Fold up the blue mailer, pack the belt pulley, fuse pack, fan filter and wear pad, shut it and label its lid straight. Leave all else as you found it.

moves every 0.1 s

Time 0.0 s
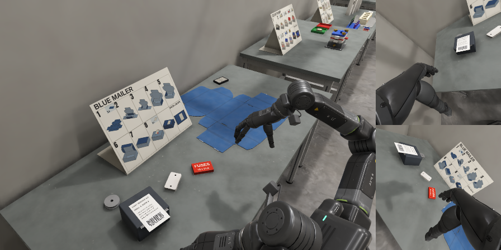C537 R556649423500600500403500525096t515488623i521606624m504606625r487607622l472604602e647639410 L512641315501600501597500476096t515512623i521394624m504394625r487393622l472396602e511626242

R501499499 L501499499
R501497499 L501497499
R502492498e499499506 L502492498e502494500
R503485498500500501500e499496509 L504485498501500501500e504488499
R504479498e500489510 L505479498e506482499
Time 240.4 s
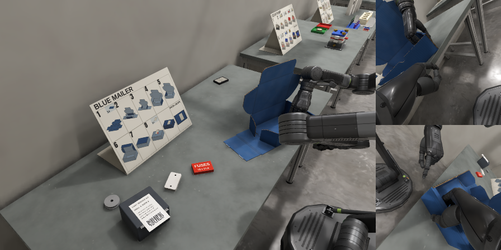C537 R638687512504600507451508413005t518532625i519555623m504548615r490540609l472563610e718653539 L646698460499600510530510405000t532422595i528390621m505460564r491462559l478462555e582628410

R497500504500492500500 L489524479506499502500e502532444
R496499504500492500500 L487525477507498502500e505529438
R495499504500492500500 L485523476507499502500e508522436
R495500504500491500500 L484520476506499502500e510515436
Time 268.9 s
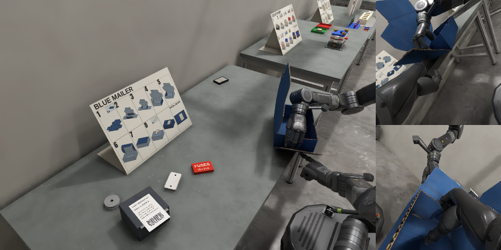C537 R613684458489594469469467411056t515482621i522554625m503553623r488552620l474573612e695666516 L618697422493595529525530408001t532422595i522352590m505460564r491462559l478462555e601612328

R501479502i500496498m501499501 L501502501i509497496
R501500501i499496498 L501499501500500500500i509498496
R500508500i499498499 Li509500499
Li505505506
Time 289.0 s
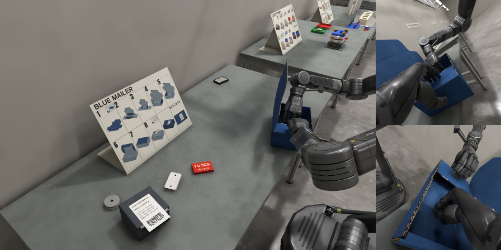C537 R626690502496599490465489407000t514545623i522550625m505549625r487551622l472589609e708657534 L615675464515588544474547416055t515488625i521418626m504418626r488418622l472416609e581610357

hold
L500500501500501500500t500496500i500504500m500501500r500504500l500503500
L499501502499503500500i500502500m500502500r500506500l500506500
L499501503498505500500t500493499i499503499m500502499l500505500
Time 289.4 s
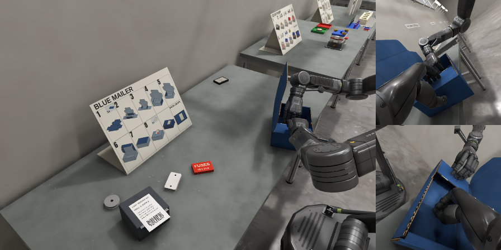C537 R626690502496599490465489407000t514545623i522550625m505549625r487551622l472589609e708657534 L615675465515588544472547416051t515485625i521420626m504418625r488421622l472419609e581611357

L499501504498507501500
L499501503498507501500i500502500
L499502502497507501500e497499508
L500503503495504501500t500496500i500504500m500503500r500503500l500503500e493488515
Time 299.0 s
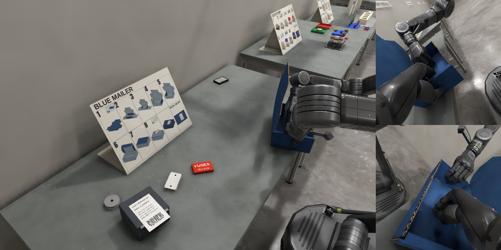C537 R626690502496599490465489407000t514545623i522550625m505549625r487551622l472589609e708657534 L614683462508598515461518410010t515462623i520437624m504437623r488439620l472433609e577587383

hold
hold
hold
hold
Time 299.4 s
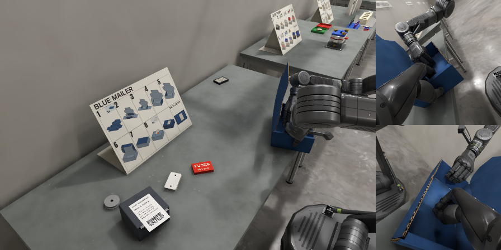C537 R626690502496599490465489407000t514545623i522550625m505549625r487551622l472589609e708657534 L614683462508598516461518410009t515461623i521437624m504437623r487439620l472433609e577587383

hold
hold
Lt505470485i500515495m500504500r500502501l500501500
Lt501484496i500517493m501517491r502516492l500504500
hold
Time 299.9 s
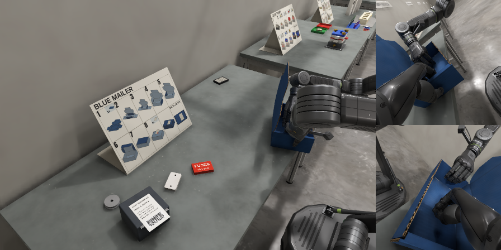C537 R626690502496599490465489407000t514545623i522550625m505549625r487551622l472589609e708657534 L614683462508598516461518410009t515462623i522438623m505439623r488441620l472434609e577587383

Lm500514491r501514492
Lt502481494i499510496m499508495r500508495
Li499510496r500507496
Lt502480494i499511495
hold
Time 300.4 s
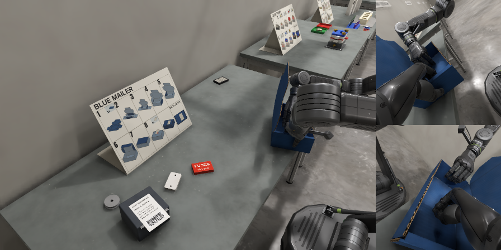C537 R626690502496599490465489407000t514545623i522550625m505549625r487551622l472589609e708658534 L614683463508599515461517410005t514464625i522444622m504445620r488447617l472437609e577586384

hold
hold
R497506498500501499500 L494500500501501500500
R492506497500502499500 L487500500501502501500
R484506495500504500500 L477500500501503501500
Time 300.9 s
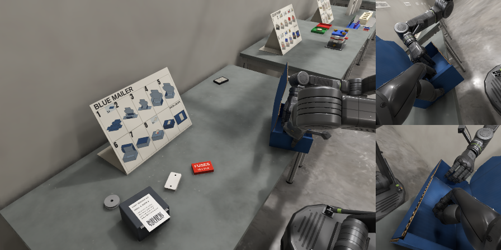C537 R624690502496599490463489408000t514545623i522550625m505549625r487551622l472589609e707658534 L612683463508599515459517411005t515464625i522444622m504445620r488447617l472437609e577587382

R479506494500505500500 L471500499501504500500
R476505493500506500500 L467500498501505500500e501529471
R476505493500506499500 L466501498501505500500e502532474
R476505493500505500500 L466501498501505500500e502530479
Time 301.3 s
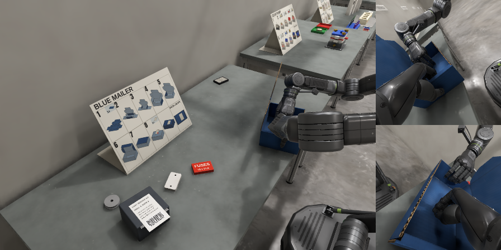C537 R614690500495599490456489411000t514545623i522550625m505549625r487551622l472589609e701657531 L599683462510599514452517414005t515464625i522444622m504445620r488447617l472437609e577596372

R477504493500505500500 L468501498500505500500e502527485
R477504494500506500500 L468501498500505501500e502523491
R476504494500506500500 L467500499501504501500e501516496
R477504494500506500500 L468500499501505500500
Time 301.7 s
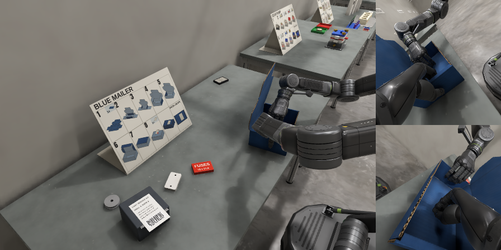C537 R605690497494599491450489414000t514545623i522550625m505549625r487551622l472589609e693657528 L587683461510599513446517418005t515464625i522444622m504445620r488447617l472437609e577605368

R477503494500506500500 L469500499501505500500
R477503494500506500500 L469500499501505500500
R477503494500505500500 L469500498501505500500
R477503494500505500500 L469500498500505500500
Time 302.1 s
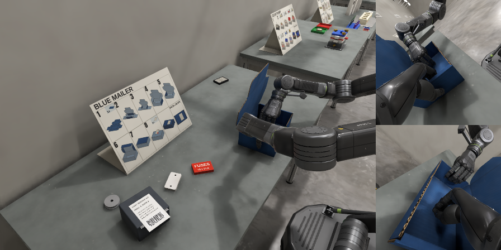C537 R597690496494599491444489418000t514546623i522550625m505549625r487551622l472589609e686656525 L576683460511599513440517422005t515464625i522444622m504445620r488447617l472437609e577609371

R478503494500506500500 L469500499500505500500
R478503495500506500500 L469500499500505500500
R479503495500506500500 L471500498501504500500
R483502496500505500500 L475500498501504500500e500510514
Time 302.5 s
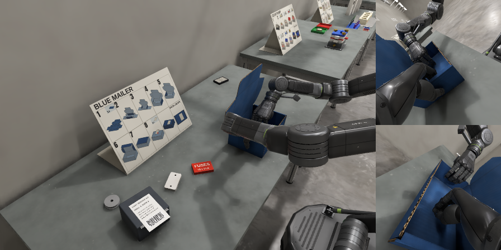C537 R586690493493599491437488423000t514546623i522550625m505549625r487551622l472589609e679654521 L563683460513598512434517427005t515464625i522444622m504445620r488447617l472437609e576611377

R488502497 L482500499e500510511
R494503499501502499500 L490499500500501500500e500506507
Le500503502
hold
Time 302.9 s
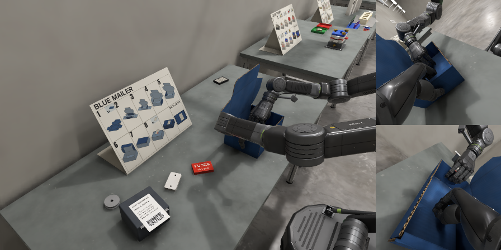C537 R584690492493599492435489424000t514546622i522550625m505549625r487551622l472589609e677652519 L559683460513598511432517428005t515465625i522444622m504445620r488447617l472437609e576614381

R502503501500500500500
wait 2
R502494501500501500500
R502484501501502499500
R502469500501503499500t504522489
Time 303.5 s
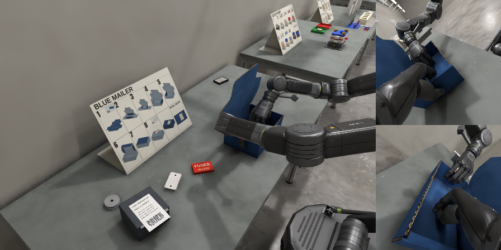C537 R584688493493599492435490425000t514546622i522550625m505550625r487551622l472589609e677652520 L559683459513599511432517428005t515465625i522444621m504446620r488447617l472437609e576614380

R503459498501505499500
R505455494501510500500
R507456488500515500500
R509461481500518500500
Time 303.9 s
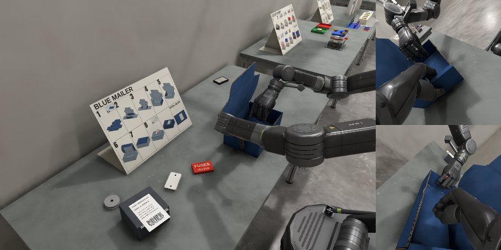C537 R585671490493600494425491434000t514546622i522550625m505550625r487551622l472589609e677649523 L559683460513599511433517428005t515465626i522445621m504446619r488448616l472437609e576614380

R510469477500520500500
R510481473500520500500
R509490472499520500500
R509496472499520500500
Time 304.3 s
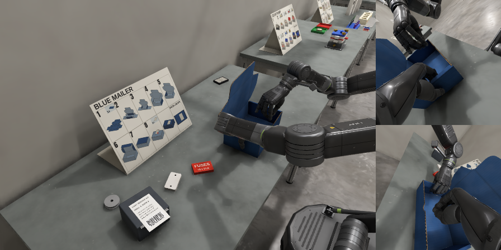C537 R588663480491600496410491457000t514546622i522550625m505550625r487551622l472589609e677651522 L559683460513598511433517428005t515465626i522445621m504446619r488449616l472437609e576614380

R508497471500520501500
R507498470500520501500
R505499470500520501500
R503499471500520500500
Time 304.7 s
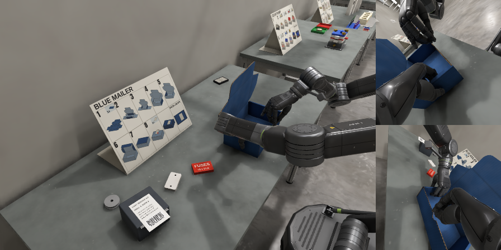C537 R590662469489599499402489484000t514546622i522550625m505550625r487551622l472589609e675655514 L559683460513598511433517428005t515465626i522445621m504446619r488449616l472437609e576614380

R502500471500520500500e484498479
R500501472500520500500e483492483
R499504474500520500500e482489484
R498507474500519500500e481490480
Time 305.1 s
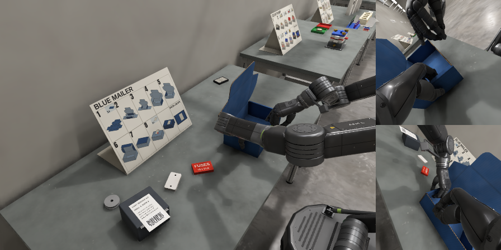C537 R590663458490599501401490511000t514546622i522550625m505550625r487551622l472589609e668653506 L559683460513598511433517428005t515465626i522445621m504446619r488449616l472437609e576614380

R498509475500519500500e481490479
R497508478500516500500e484491480
R498506484500512501500e488492484
R499503491
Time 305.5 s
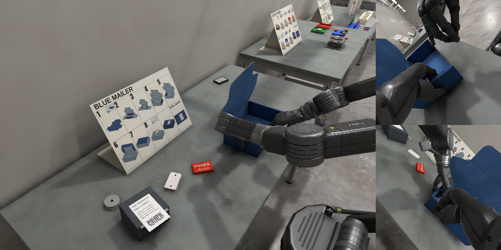C537 R589666450490599504406489531000t514546622i522550625m505550625r487551622l472589609e662650498 L559683460513598511433517428005t515465626i522445621m504446619r488449616l472437609e576614380

R501500497500502500500
R501499501
hold
hold
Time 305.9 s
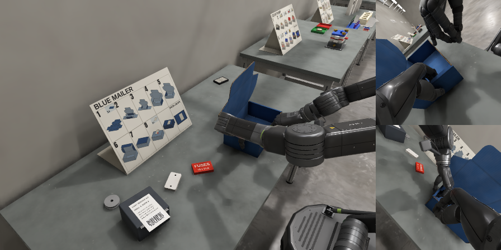C537 R588667449490599504407489535000t514546622i522550625m505550625r487551622l472589609e661649498 L559683460513599511433517428005t515465626i522445621m504446619r488449616l472437609e576614380

Rt505519492i498493497m500496498
Rt521525488i501518503m499510504r499507502
Rt536534480i505554499m498543507r496532506l499503499
Rt541540469i505580478m498580494r494564498l494518491
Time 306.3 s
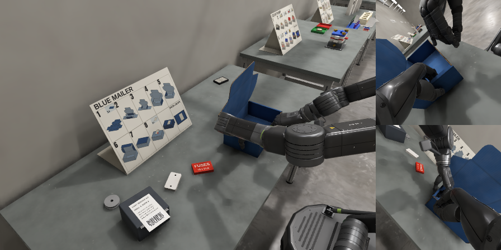C537 R588667449490599504407489535000t522554620i523563628m505554627r487554623l472589609e661649498 L559683460513598511433517428005t515465626i522445621m504446619r488449616l472437609e576614380

Rt527536464i504568472m500585478r493575483l491529481
Rt512527467i500540475m501558474r498562471l491528479
Rt500518479r501530481l493518484
Rt497509489i499501498m501506495l496510489
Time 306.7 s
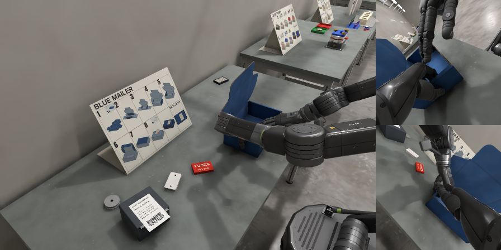C537 R588667448490599504407489535026t561600576i527640602m504644611r481639603l463617592e662649498 L559683460513598511433517428005t515465626i522445621m504446619r488449616l472437609e576614380

Rt498498503i501492507m500482511r502491507l498502497
Rt494488514i502487511m501425511r504445518l501479513 Lt501481494i499511495
Rt486481519i502475517m501397476r507405492l510436510 Lt501482495i498512495
Rt478480515m501419442r507411452l517420477 Li498513494
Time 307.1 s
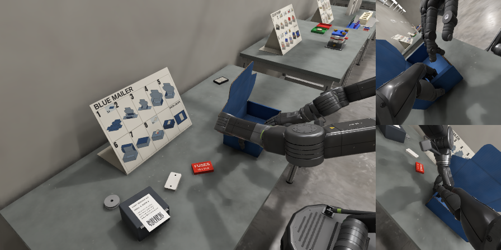C537 R588667449490599504407489535000t552592587i528626613m505574622r485586620l464595604e662649498 L559683460513598511433517428005t516466626i523445621m504447619r488449616l472437609e576614380

Rt480489506i501486508r505451443l513442453 Lt500482496
Rt489493503i500493503l508480455 Lt500483496m500506496
Rt496498500m500501492l503500479 L501500500i499513494m501508495r501506496
Rt499497501r500501494
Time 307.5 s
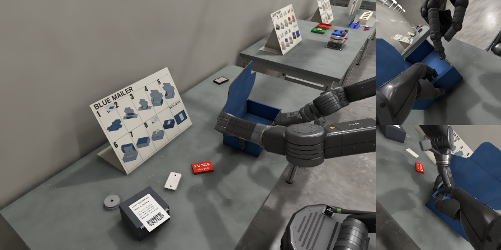C537 R588667449490599504407489535000t533580594i529611621m505540566r490537564l478537556e662649498 L559683460513599511433517428004t516467627i523446621m504448618r488451615l472437609e576614380

Rr500501495 L502500500499500501500i499508497m501509494r501507495
Rr500500498l500500499 L503500501498501503500t499485496i498506497r501507495
Rt500499500r500500498 L503500501496501505500r501508495
L502500501495501505500m498505496r501507496
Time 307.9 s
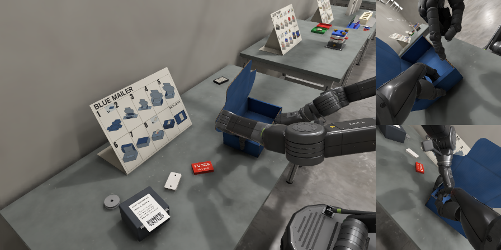C537 R588667449490599504407489535000t533578595i529610621m505540564r490537560l478538555e662649498 L559683460509599508432513428005t517469627i523448620m508450618r489454612l472437609e576613381

L502500500495501505500m498505497r500505496
L502500501495501505500t499484496r501504497
L502500501495501505500
L502500501495501505500
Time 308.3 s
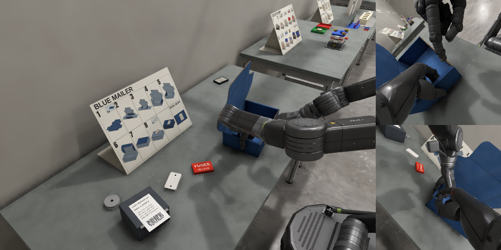C537 R588667449490599504407489535000t533578594i529610621m505540564r490537559l478538554e662649498 L559683460502600501430502429005t517469627i523448621m506450617r490455612l472437609e575610382

L502500501496500505500
L502500500496500506500
L502500500496501505500
Lm499505497
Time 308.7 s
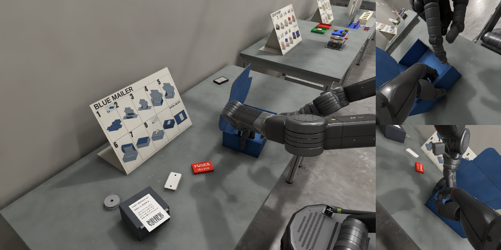C537 R588667449490599504407489535000t533578594i529610621m505540564r490537559l478538554e661649498 L559683460495600495430493429005t517469627i523447621m506450617r491455612l472437609e575607383

Li499504498
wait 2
R501499501
R499501502e499497502
R498502503e499495504
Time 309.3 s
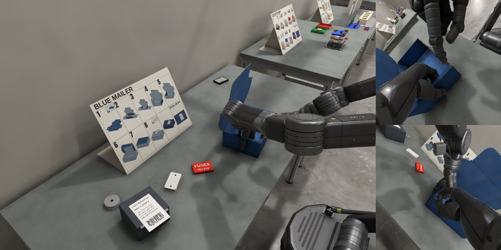C537 R588667449490599504407489534000t533578594i529610621m505540564r490537559l478538554e661649498 L559683460495600494429492430005t517469627i523447620m506451617r490456612l472437609e575607384

R497502504e498494505
R498503504e498495505
R498504503e498495505
R498504502e498495504
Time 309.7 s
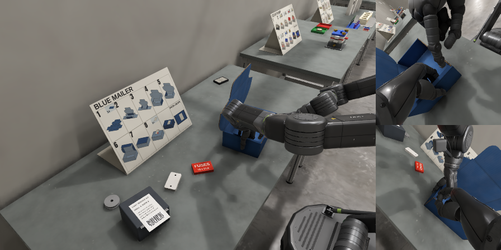C537 R587669450490599504407489534000t533578594i529610621m505540564r490537559l478538554e661647500 L559683460495600494429492430005t517469627i523447620m506451617r490456612l472437609e575607384

R498503502e498495504
R500504502e499496504
R501505501e499496504
R501505501e499497503
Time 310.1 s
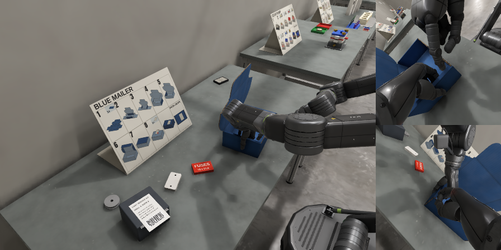C537 R586671451490599504407489535000t533578594i529610621m505540564r490537559l478538554e661645502 L559683460495600494429492430005t517469627i523447620m506451617r490456612l472437609e575607384

Re499498502
R501501501
hold
R501499500
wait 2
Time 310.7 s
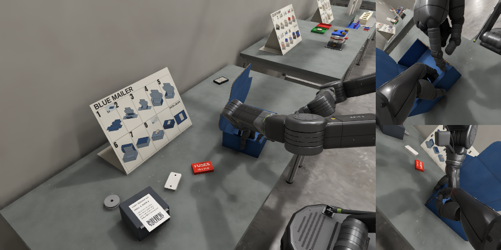C537 R586672451490599504407489535000t533578594i529610621m505540564r490537559l478538554e660645503 L559683460495600494429492430005t517469627i523447620m506451617r490456612l472437609e575607384

hold
hold
R502498500
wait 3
R501501500
R501504500
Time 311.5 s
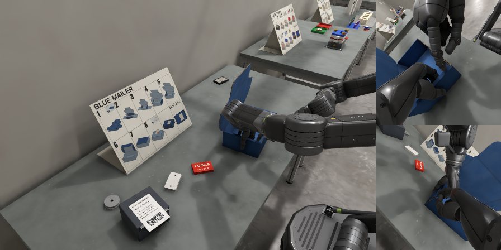C537 R586672451490599504407489535000t533578594i529610621m505540564r490537559l478538554e660645503 L559683460495600494429492430005t517469627i523447620m506451617r490456612l472437609e575607384

R501506500
R501506501
R501508501i500499501
R501509501
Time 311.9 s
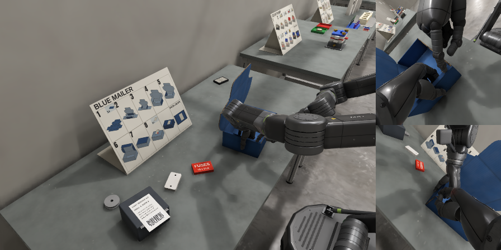C537 R586674451489599504407488534000t533578594i529612620m505540564r490537559l478538554e661646503 L559683460495600494429492430005t517469627i523447620m506451617r490456612l472437609e575607384

R501509501
R501509502i500496502
R501510502
R501511502i500495502
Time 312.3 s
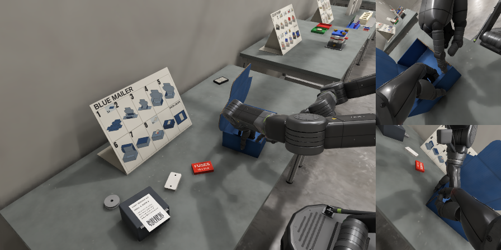C537 R586674450486599504407486534000t533578594i529613620m505540564r490537559l478538554e662646503 L559683460495600494429492430005t517469627i523447620m506451617r490456612l472437609e575608384

R501511503
R501511503i501494502
R501512503i500492503
hold
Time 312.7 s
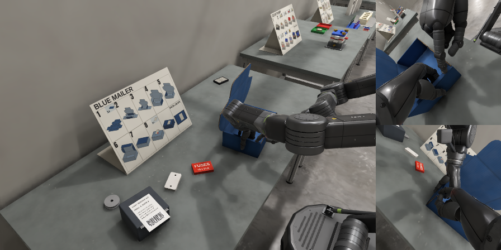C537 R586675450485599504407485534000t533578594i529614620m505540564r490537559l478538554e662647503 L559683460495600494429492430005t517469627i523447620m506451617r490456611l472437609e575608384

hold
Ri500491504 Lt499485496
Ri500490504 Lt499493498i500502499m500502498r500502499
Ri500489504 Lt500501500i500499500m500499500r500499500
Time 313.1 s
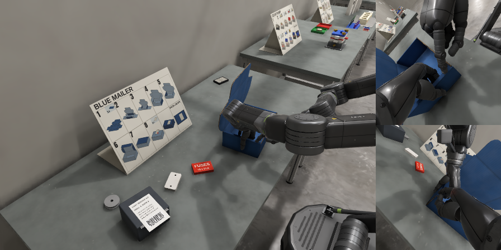C537 R586675450484599504407484534000t533578594i529614620m505540564r490537559l478538554e662647503 L559683460495600494429492430006t517470627i523447620m506451617r490456611l472437609e575608384

Ri500488504 Ll500499500
Ri500487504 Lt500501500i500498500m500498501r500498501l500498500
Ri500487505 Lt500501500i500498501m500497501r500497501l500497500
Lt500503500i501496501m501496501r501496501l500496500
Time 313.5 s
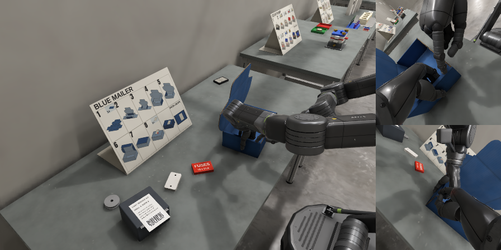C537 R585675450484599504407484534000t533578594i529613620m505540564r490537559l478538554e662647503 L560683460495600494429492430010t517472627i524445621m506448618r490454612l472435609e575608384

Ri499487505 Lt499509498i500486503m500486504r501488505l500491500
Ri499486505 Lt499512498i500478504m499481506r500481507l500487500
Lt499513498i500474504m499476506r498470508l500486500
Ri499486505 Lt499514499i498476502m498475504r498475505l500483499
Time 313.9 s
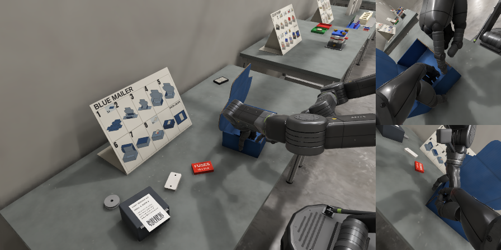C537 R585675450484599504407484534000t533578594i529612621m505540564r490537559l478538554e662647503 L560683460495600494429492430046t516484625i524420626m506426624r490429621l472420609e575608384

Ri499485505 Lt499515499i498479500m499477502r497475503l501485499
Lt499513499i498485499m499482500r498481501l501489498
Li499492500m499491500r498487500l501496499
Li499499500m499498500r499495499l500498499
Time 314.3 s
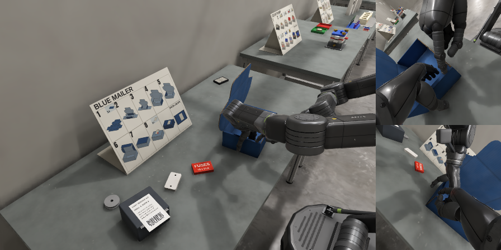C537 R585675450484599504408484534000t533578594i529612621m505540564r490537559l478538554e662647503 L560683460495600494429492430080t515498624i522401626m504405625r488406622l473407608e575608384

R502512502i499485504 Li499503500m500502500
Li499504500m500502500l500499500
Ri499484504 Li500504500l500501501
Ri499483505 Ll500501501
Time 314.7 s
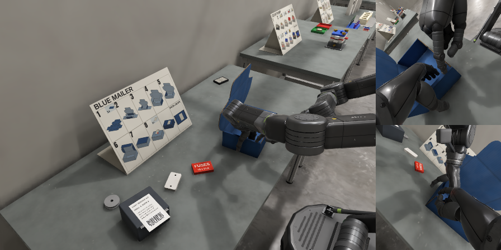C537 R585675450484599504408484534000t533578594i529612620m505540564r490537559l478538554e662647503 L560683460495600494429492430078t515499624i521406626m504407625r487406621l472406607e575608383

R504506501e496495499 L500496501l500499500
R506496500499501491500i499482505e491485501 L500491501
R509485500499501490500e486474504 L501483500
R514475500499502491500i498484504e485466508 L502477499
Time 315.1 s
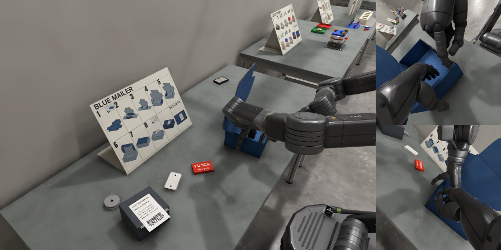C537 R587671450491600504407491536000t533578594i529598624m505540564r490537559l478538554e659642504 L559679460495600494429493430077t515499624i521407626m504407625r487406621l472405607e575606383

R522472508499504493500i498490502e489462517 L503473497500498500500
R530472518499505496500i500507499e495459528 L504471496501496499500
R535478528499506497500i500511498e504463536 L503471494501493498500
R537483534500506497500i501514496e511472537 L501471491501492498500
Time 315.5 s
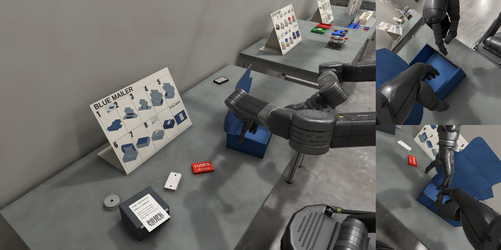C537 R597662456496600503409495541000t533578594i528601624m505540564r490537559l478538554e658627515 L560670458496600495433494426077t515499624i521407626m504407625r487406621l472405607e576601378

R535488536500507497500i501509497e516476536 L500474488501490498500
R532493536499507498500e519480534 L498481487502490498500
R529495537499507499500e522478534 L495487488502488499500
R527497538500506499500e525485532 L493493489501487500500
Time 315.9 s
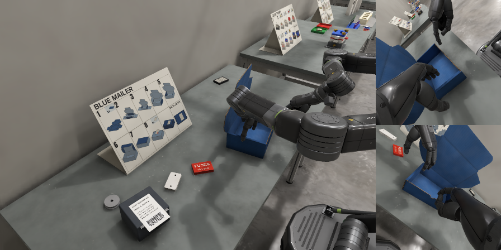C537 R610659470498600502413497550000t533578594i529609621m505540564r490537559l478538554e665619529 L559662453499600497444497417077t515499624i521407626m504407625r487406621l472405607e577598369

R526498540500506499500e528491531 L492495489500485500500
R524499540500506498500 L491497488500485500500e505496484
R523499541500506499500 L489497488501485500500
R522498541500506499500 L487496487501485500500
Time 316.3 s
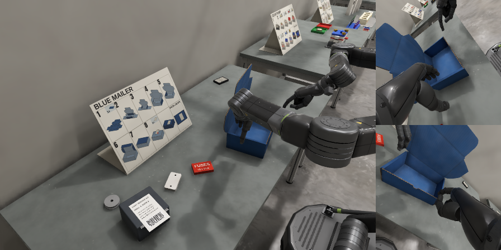C537 R621658488499600502418498558000t533578594i529609621m505540564r490537559l478538554e678615541 L554660448500600498465498406077t515499624i521407626m504407625r487406621l472405607e579596362

R523500541500506499500 L487498487500485500500
R521498542500507499500 L486497488500485500500
R521498542499507500500 L485497488501486500500
R521499542499506500500 L485497488501486500500
